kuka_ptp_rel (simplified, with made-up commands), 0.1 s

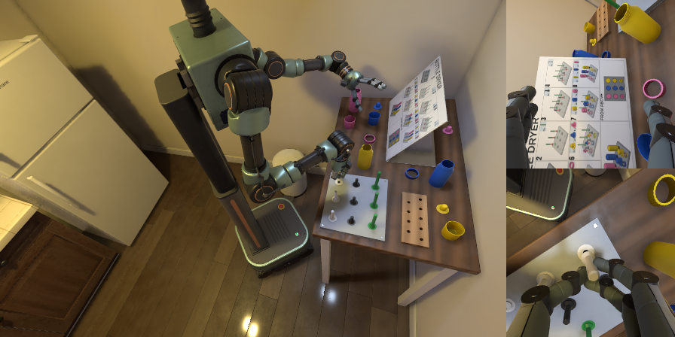R joints -16 7 111 12 -88 -16, 357 -245 92, 12 9 -99, 94 32 15, 0, tips 0 -9 144, 12 11 146, -12 -2 142. L joints 41 -7 36 62 -70 -79, 640 -38 215, 16 -89 -44, -35 36 -87, 126, tips 0 75 145, 12 -74 147, -12 -74 147. Torso joints 941. Base. Camera -36 -755 994, 7 63 -77, 90 -37 -23

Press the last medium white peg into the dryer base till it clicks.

R: PTP_REL {A1 0.00, A2 -0.12, A3 -0.24, A4 -0.11, A5 0.23, A6 -0.09}
